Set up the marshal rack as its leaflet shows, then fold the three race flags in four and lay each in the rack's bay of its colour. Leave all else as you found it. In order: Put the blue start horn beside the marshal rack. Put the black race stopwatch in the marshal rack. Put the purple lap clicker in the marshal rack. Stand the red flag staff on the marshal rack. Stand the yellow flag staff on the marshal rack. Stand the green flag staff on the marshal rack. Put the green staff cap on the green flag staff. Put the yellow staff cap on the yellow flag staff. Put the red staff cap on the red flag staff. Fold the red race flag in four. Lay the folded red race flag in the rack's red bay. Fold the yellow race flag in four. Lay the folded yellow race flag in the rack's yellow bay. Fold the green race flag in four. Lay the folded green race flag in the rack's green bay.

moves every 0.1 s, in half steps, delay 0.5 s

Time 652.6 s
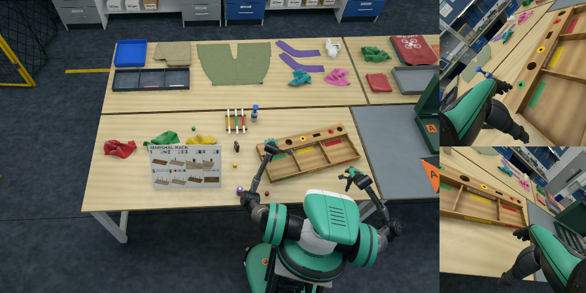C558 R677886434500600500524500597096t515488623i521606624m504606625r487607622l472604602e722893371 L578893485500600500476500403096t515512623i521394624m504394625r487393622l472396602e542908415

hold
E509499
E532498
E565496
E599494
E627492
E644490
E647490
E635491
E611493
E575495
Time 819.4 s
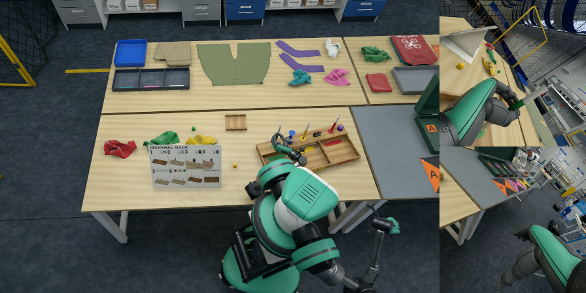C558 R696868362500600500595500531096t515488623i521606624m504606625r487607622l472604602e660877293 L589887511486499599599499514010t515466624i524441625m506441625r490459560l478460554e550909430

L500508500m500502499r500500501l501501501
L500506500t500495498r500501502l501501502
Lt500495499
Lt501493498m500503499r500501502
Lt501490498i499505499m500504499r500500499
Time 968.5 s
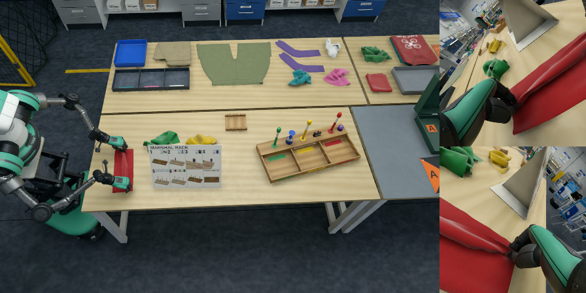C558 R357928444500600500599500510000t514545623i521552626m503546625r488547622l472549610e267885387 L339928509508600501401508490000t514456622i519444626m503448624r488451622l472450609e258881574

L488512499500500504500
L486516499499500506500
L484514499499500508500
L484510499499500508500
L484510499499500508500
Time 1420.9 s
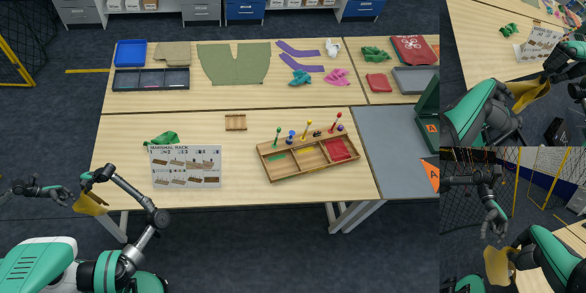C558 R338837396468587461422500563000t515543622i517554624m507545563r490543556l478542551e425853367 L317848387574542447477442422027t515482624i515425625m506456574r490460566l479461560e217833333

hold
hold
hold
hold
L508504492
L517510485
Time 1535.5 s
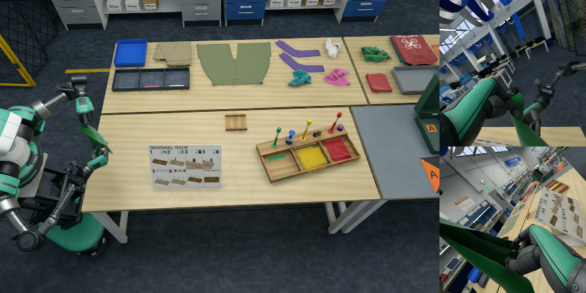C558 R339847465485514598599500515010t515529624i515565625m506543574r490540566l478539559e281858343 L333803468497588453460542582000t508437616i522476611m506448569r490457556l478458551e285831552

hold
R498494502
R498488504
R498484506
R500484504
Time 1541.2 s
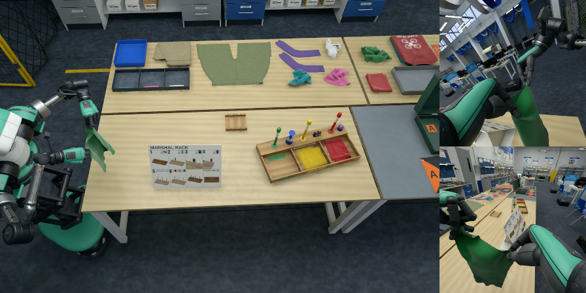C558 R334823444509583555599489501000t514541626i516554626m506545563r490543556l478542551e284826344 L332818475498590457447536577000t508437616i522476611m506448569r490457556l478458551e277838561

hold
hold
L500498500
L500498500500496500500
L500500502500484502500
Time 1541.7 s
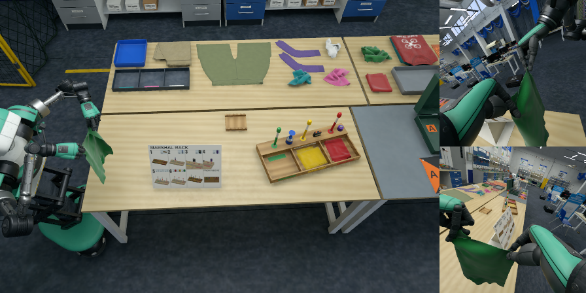C558 R331816441516591538599484499000t514541626i516554626m506545563r490543556l478542551e286817348 L332823477498591458441533574000t508437616i522476611m506448569r490457556l478458551e274839563

L498504502498472506500
L498504502498466506500
L496504502498464508500
L496504502500464508500
L498504502500464508500
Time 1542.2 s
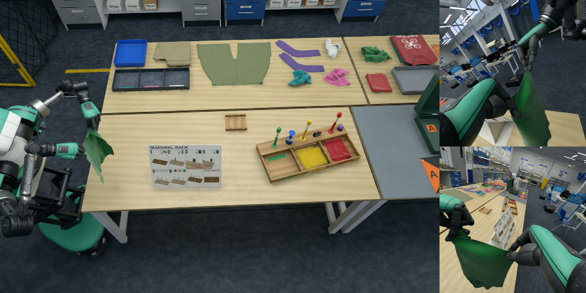C558 R331816441515591538599484499000t514541626i516554626m506545563r490543556l478542551e286817348 L332823477498591458441533574000t508437616i522476611m506448569r490457556l478458551e274839563

L498504502500464506500
L498504502498464506500e488482508
L498504502498464508500
L498504502500464508500
L498502502500464508500
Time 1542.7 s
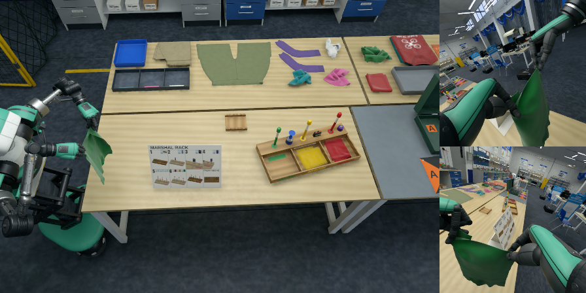C558 R331816441515591538599484499000t514541626i516554626m506545563r490543556l478542551e286817348 L332824477504590457421529554000t508437616i522476611m506448569r490457556l478458551e269837567

L498504502500464508500
L498504502498464506500
L498504500500464506500
L498504500500464508500
L498504500500464508500
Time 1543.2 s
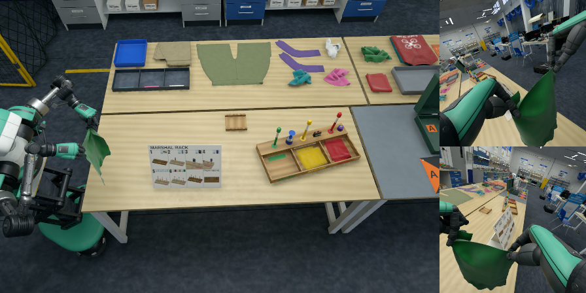C558 R331816441515591538599484499000t514541626i516554626m506545563r490543556l478542551e286818349 L332825478512590458406524526000t509437616i522476611m506448569r490457556l478458551e267833568

L500504502500464508500
L500504502500466508500
L500502500498466508500
L498504500500464508500
L498502500500464508500e525474473
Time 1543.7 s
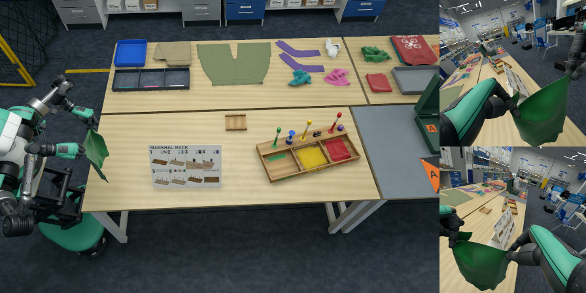C558 R331816441515591538599484499000t514541626i516554626m506545563r490543556l478542551e286818349 L332826479519591462402518495000t509437616i522476611m506448569r490457556l478458551e271829565

L498504500500468508500t509487493i501503498m500503499e519476475
L498500500500480504500t507499499i498490506r500501502l500501501
Lt502522507i494466514m500504502r500501503l501502505
L500498502500498500500t504540508i493451514m501506504r500501506l501503506
Li493448515r500501505l501501507
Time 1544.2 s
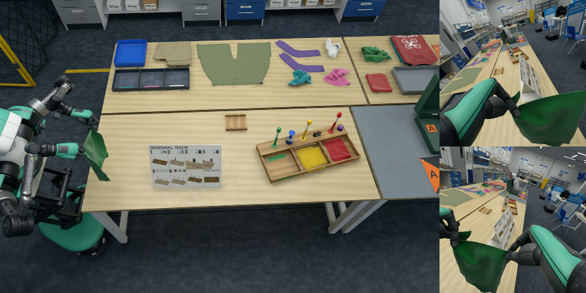C558 R331816441515591538599484499000t514541626i516554626m506545563r490543556l478542551e286818349 L332827479524592467407511465000t509437616i522476611m506448569r490457556l478458551e277825560

Lt508538504i496455505m500503502
Lt506518501i498481501m500502500r500500502
Lt504506500i500498500m500503502r500500502l500500501
Lt502498500i500507500r500500502
Lt500496500i500507500r500500502
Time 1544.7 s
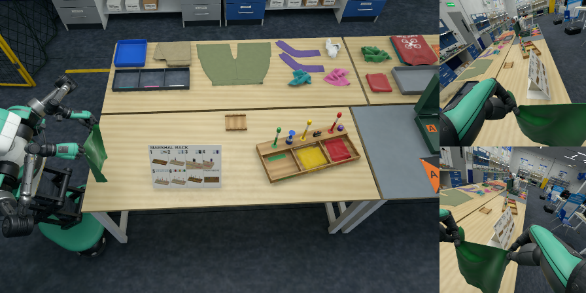C558 R331817441515591538599484499000t514541626i516554626m506545563r490543556l478542551e286817348 L332828479525592471413508451000t505451620i519459619m506451571r490459559l479461555e279822556

Lr500500502
hold
hold
hold
hold
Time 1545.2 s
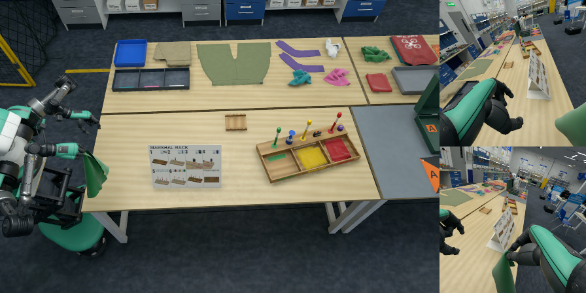C558 R331816441515591538599484499000t514541626i516554626m506545563r490543556l478542551e286817348 L332828479525592471413508451029t515483624i515422625m506456574r490459564l479461559e280822556

hold
hold
hold
hold
hold
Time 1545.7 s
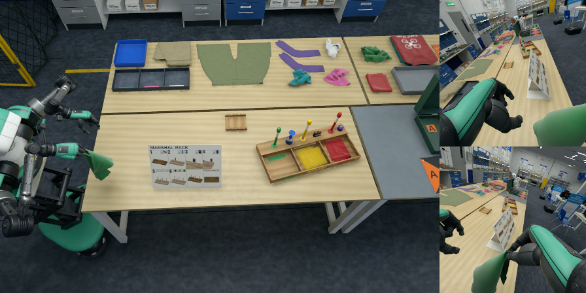C558 R331816441515591538599484499000t514541626i516554626m506545563r490543556l478542551e286817348 L332828479525592471413508451025t515481624i515425625m506457574r490459566l479461559e279822556

hold
hold
hold
hold
hold
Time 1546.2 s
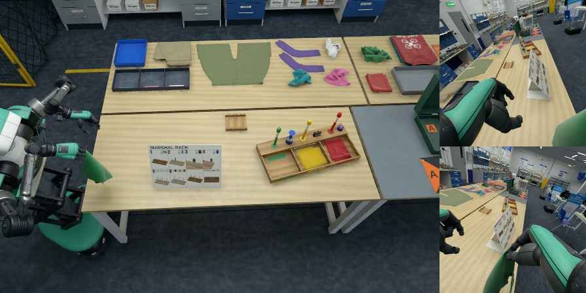C558 R331816441515591538599484499000t514541626i516554626m506545563r490543556l478542551e286817348 L332828479525592471413508451025t515481624i515425625m506457574r490459566l479461559e279822556

hold
hold
hold
hold
hold
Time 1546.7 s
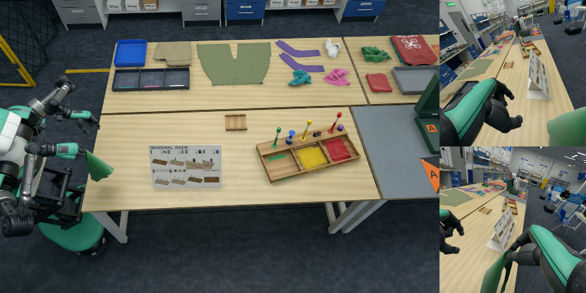C558 R331816441515591538599484499000t514541626i516554626m506545563r490543556l478542551e286817348 L332828479525592471413508451025t515481624i515425625m506457574r490459566l479461559e279822556

hold
hold
hold
hold
hold
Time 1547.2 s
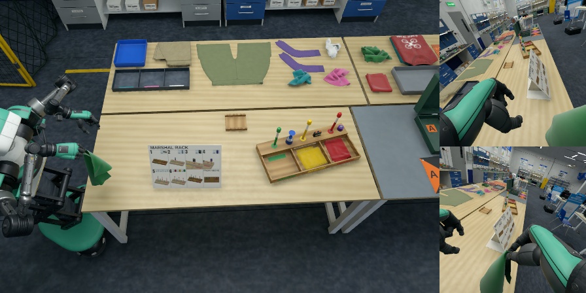C558 R331816441515591538599484499000t514541626i516554626m506545563r490543556l478542551e286817348 L332828479525592471413508451025t515481624i515425625m506457574r490459566l479461559e279822556

hold
hold
hold
hold
hold
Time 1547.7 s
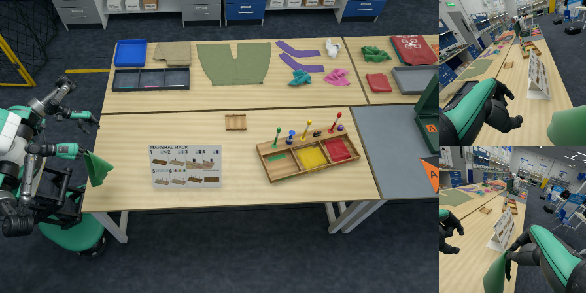C558 R331816441515591538599484499000t514541626i516554626m506545563r490543556l478542551e286817348 L332828479525592471413508451025t515481624i515425625m506457574r490459566l479461559e279822556

hold
hold
hold
hold
hold
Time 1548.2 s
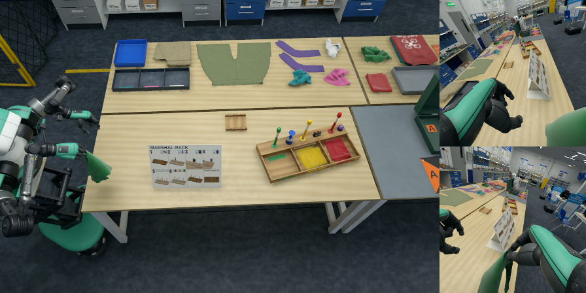C558 R331816441515591538599484499000t514541626i516554626m506545563r490543556l478542551e286817348 L332828479525592471413508451025t515481624i515425625m506457574r490459566l479461559e279822556

hold
hold
hold
hold
hold
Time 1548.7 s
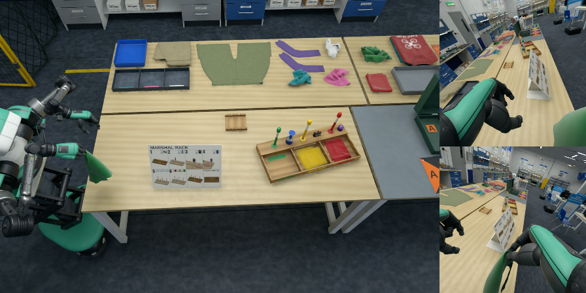C558 R331816441515591538599484499000t514541626i516554626m506545563r490543556l478542551e286817348 L332828479525592471413508451025t515481624i515425625m506457574r490459566l479461559e279822556

hold
hold
hold
hold
hold
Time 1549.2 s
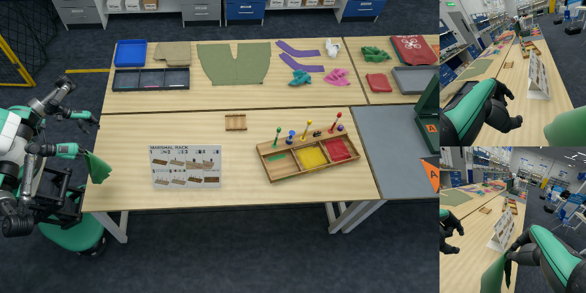C558 R331816441515591538599484499000t514541626i516554626m506545563r490543556l478542551e286817348 L332828479525592471413508451025t515481624i515425625m506457574r490459566l479461559e279822556

hold
hold
hold
hold
hold
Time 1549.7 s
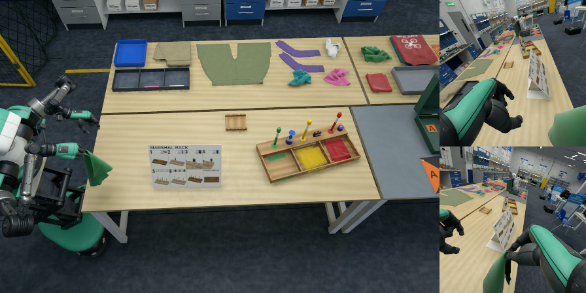C558 R331816441515591538599484499000t514541626i516554626m506545563r490543556l478542551e286817348 L332828479525592471413508451025t515481624i515425625m506457574r490459566l479461559e279822556

hold
hold
hold
hold
hold
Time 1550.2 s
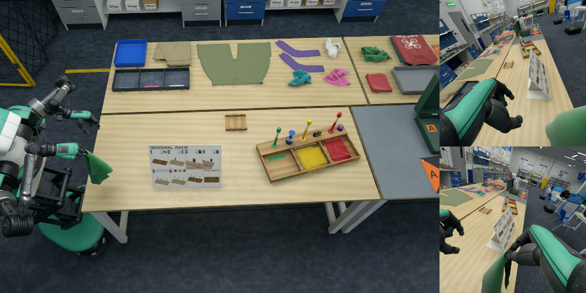C558 R331816441515591538599484499000t514541626i516554626m506545563r490543556l478542551e286817348 L332828479525592471413508451025t515481624i515425625m506457574r490459566l479461559e279822556

hold
hold
hold
hold
hold
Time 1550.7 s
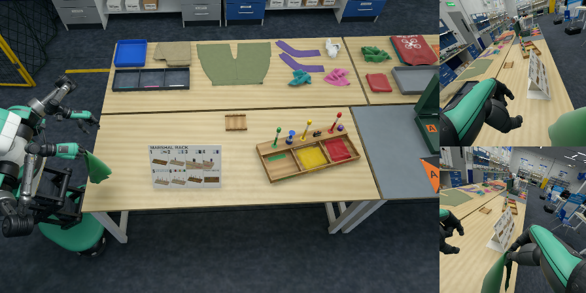C558 R331816441515591538599484499000t514541626i516554626m506545563r490543556l478542551e286817348 L332828479525592471413508451025t515481624i515425625m506457574r490459566l479461559e279822556

hold
hold
hold
hold
hold
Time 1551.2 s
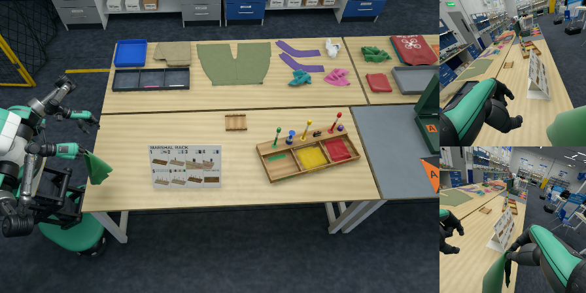C558 R331816441515591538599484499000t514541626i516554626m506545563r490543556l478542551e286817348 L332828479525592471413508451025t515481624i515425625m506457574r490459566l479461559e279822556

hold
hold
hold
hold
hold
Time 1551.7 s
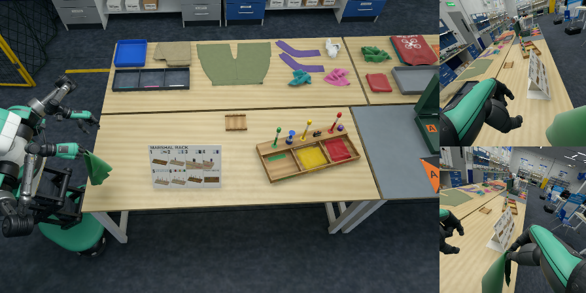C558 R331816441515591538599484499000t514541626i516554626m506545563r490543556l478542551e286817348 L332828479525592471413508451025t515481624i515425625m506457574r490459566l479461559e279822556

hold
hold
hold
hold
hold
